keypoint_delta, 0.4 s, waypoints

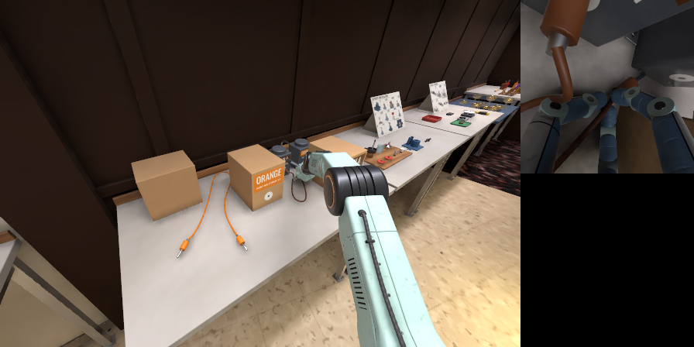R 209 548 812, 0 72 70, 86 -35 36, 7, tips 0 -9 145, 12 7 147, -9 7 146. Base. Camera 564, 0 55 84, 100 0 0

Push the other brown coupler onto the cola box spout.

R500507503505501500497504497t500504501i501500500m501498501 B500500500
